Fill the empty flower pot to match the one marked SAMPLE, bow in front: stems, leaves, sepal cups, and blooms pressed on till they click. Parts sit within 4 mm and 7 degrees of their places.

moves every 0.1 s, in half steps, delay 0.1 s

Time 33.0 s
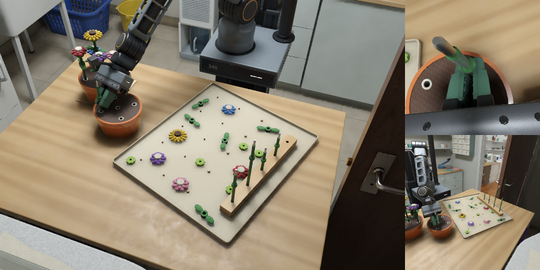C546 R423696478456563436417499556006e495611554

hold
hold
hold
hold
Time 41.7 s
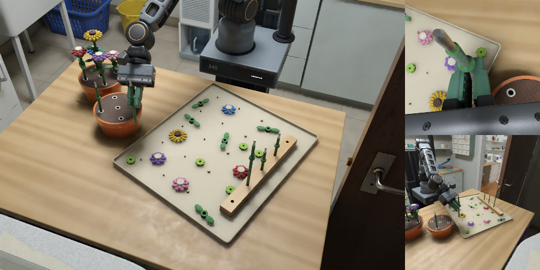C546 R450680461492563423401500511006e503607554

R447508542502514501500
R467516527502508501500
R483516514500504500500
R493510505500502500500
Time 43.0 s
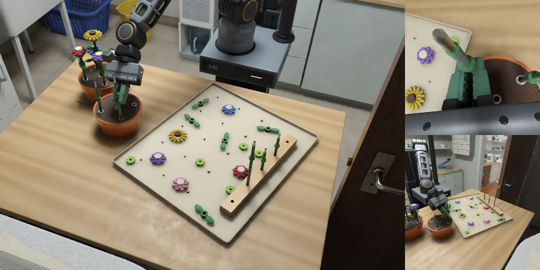C546 R439687470484563424402500521006e499608556

hold
R500500500
hold
R500502500
R500516500
R500530500
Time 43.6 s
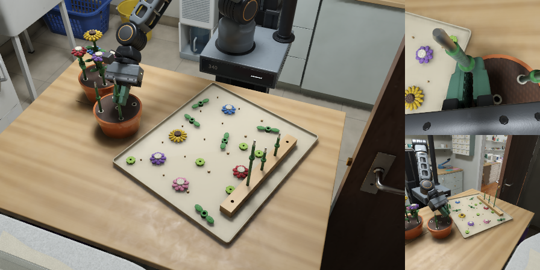C546 R439688470484563424402500521006e498609556

R500536500
R500532500
R500524500
R500518500
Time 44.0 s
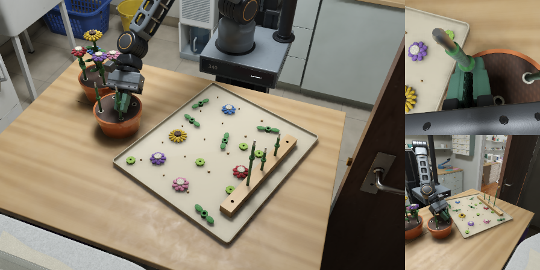C546 R439695470484563424402500521006e496611554

hold
R500502500
hold
hold
R498500492500504500500
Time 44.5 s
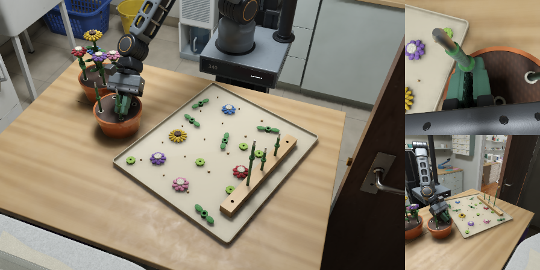C546 R439697470484563424402500521006e495612553

R495498484500508500500
R494498478497508501500
R493500476497508501500
R494500478498508499500
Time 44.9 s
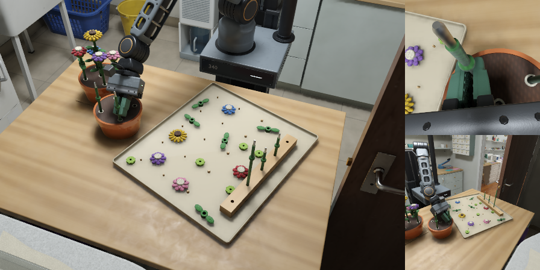C546 R438696467480563425404500526006e496612552

R494500481500510500500
R493500483500510500500
R495500484500508500500
R495500484498508499500
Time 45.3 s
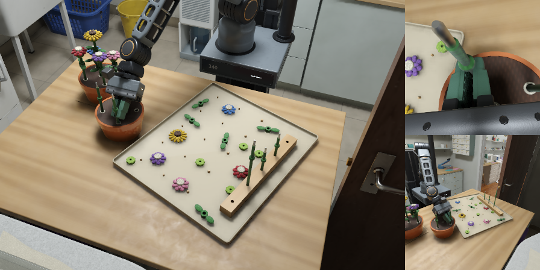C546 R437696465475563427405500533006e496613550

R496500486498506499500
R499500490500504500500
hold
hold
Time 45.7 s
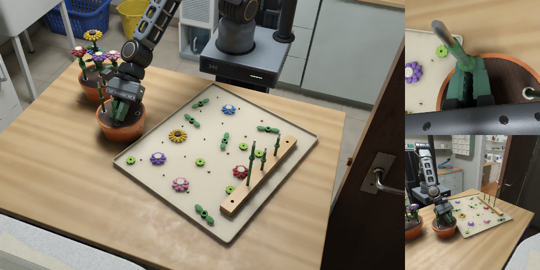C546 R437696463472563428407500536006e497613549

hold
hold
hold
R500502500
R501504503498500499525
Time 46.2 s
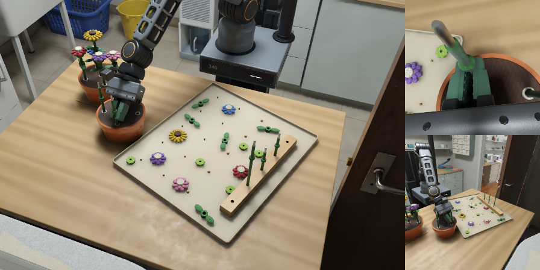C546 R437696463472563428407500536006e497613549

R501504503
R501504503
hold
hold
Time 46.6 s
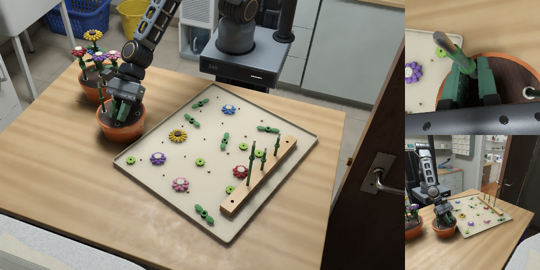C546 R437697464472563427407500536024e497613549

hold
hold
hold
R500480500
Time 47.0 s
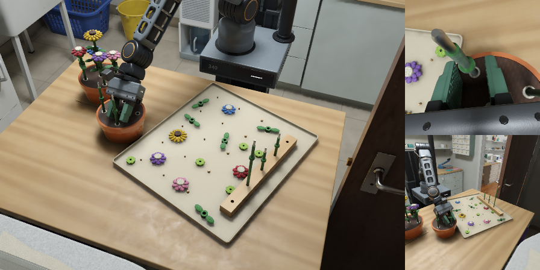C546 R437697464472563427407500536031e497613549

R500458500
R500444500
R500442500
R500438500
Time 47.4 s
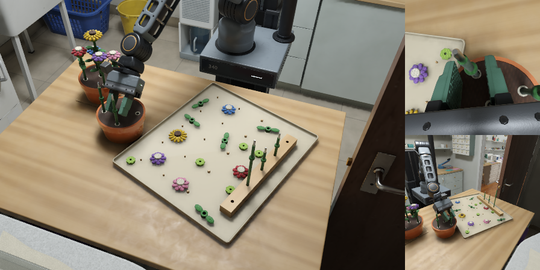C546 R437688464472563427407500536031e500609553

R500436500
R502432501
R508432498500498500500
R539442492502490501500
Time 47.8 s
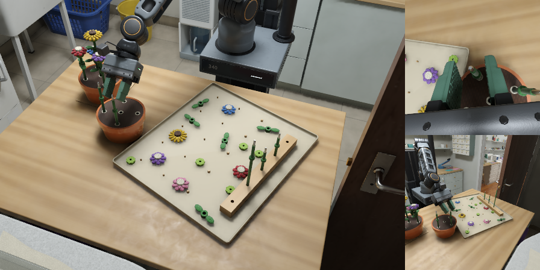C546 R437675464472563428407500536031e503606556

R575460484503484499500
R596482479505480498500
R605500480505476498500
R605510480505474498500
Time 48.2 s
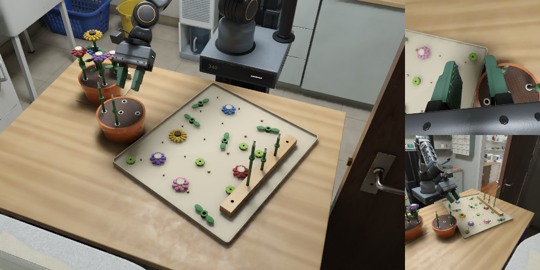C546 R454666460482565427403500524031e512601560

R607512479505472498500
R609514480507472499500
R605514480507472499500
R605514480507470499500
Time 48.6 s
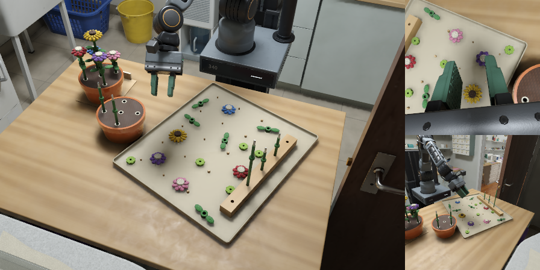C546 R478669456497569428400499504031e517600560

R607514479507470499500
R606514481509470500500
R605514482509470500500
R605512480506470501500
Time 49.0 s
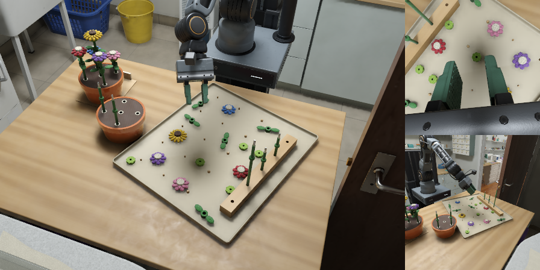C546 R501672451513573433402500481031e522600557

R605512480506470501500
R606514481506470501500
R604514481506472501500
R604514481505472503500
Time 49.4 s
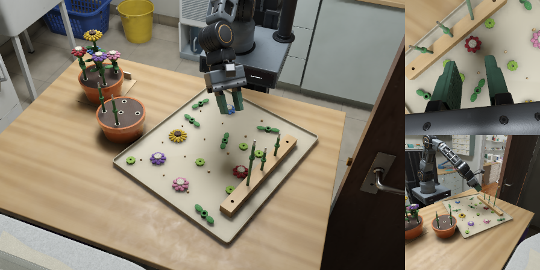C546 R524675447526577441409500460031e527602552

R603514483504474502500
R595518484504478502500
R586522485502480501500
R563524489501486498500
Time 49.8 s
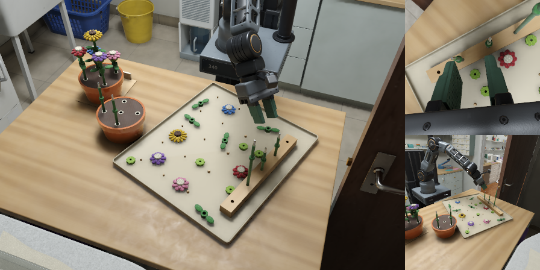C546 R546679443534579449418499443031e532606545

R541522493501492498500
R520518497500496500500
R507510499
R500506500
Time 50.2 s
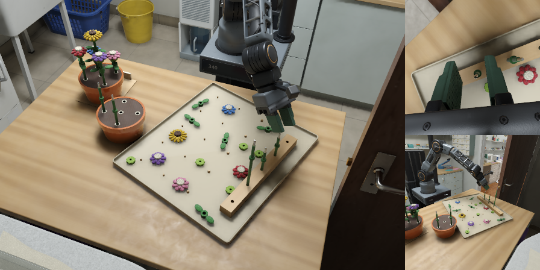C546 R554683442537579452421500439031e534607543

R500502500
hold
hold
hold
R498522499
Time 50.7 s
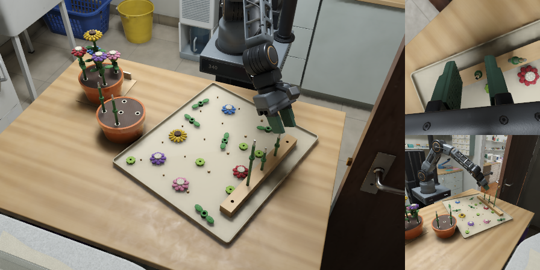C546 R554684442537579452421500439031e534608542

R498544499
R499552497
R498546499
R500534500
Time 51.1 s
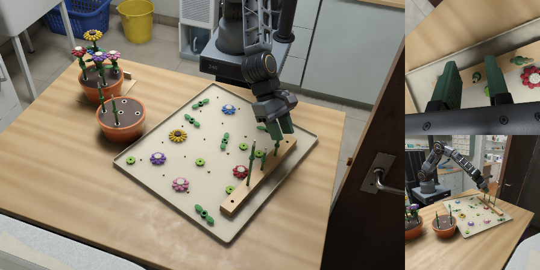C546 R554691441537579452421500439031e534610539

R500524500
hold
hold
R499500502
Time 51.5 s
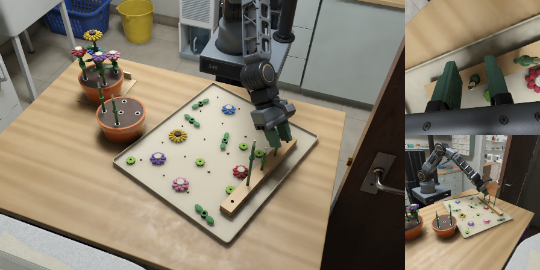C546 R554697441537579452421500439031e534612537

R499500502500500500468
R500500500
hold
hold
hold
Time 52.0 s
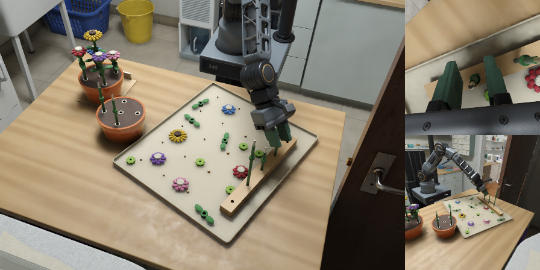C546 R554697441537579452421500439021e534612537

hold
hold
hold
hold
hold
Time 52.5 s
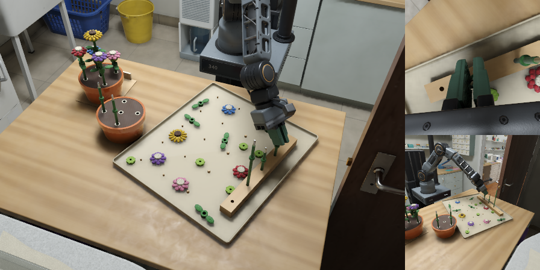C546 R554697441537579452421500439007e534612537

R500474500
R495450502
R467438510500506500500
R437444516500512500500
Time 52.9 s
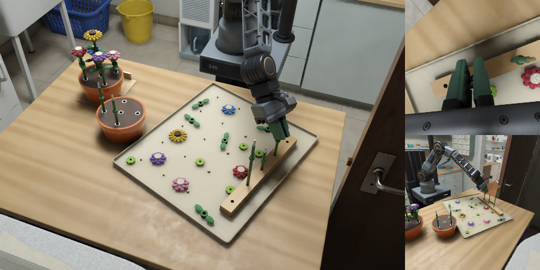C546 R551688442536579451420500440007e533608542

R414460524500516500500
R402476529500518500500
R397486530500520500500
R394488531502522501500
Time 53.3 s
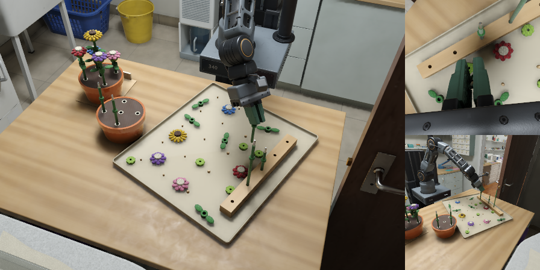C546 R534682447531579447413500450007e529604548

R394490531502524501500
R395488529500524500500
R393488528500522500500
R394488531500522500500
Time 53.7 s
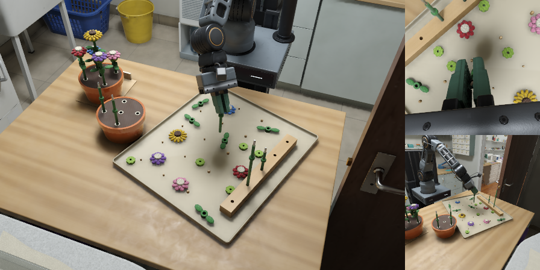C546 R510679454521579442406500466007e523601554

R394490531502524501500
R392488530502524501500
R393488528499524502500
R394488531499524502500
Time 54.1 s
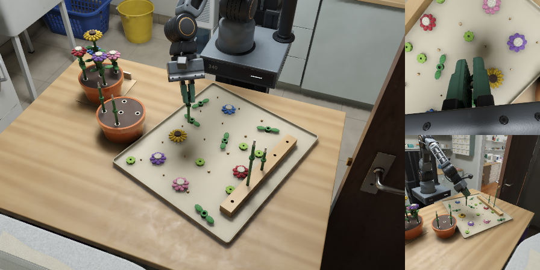C546 R484676462509579439401500485007e516600559

R394488531500524500500
R395490529500522500500
R401494528500522500500
R410498526502520501500
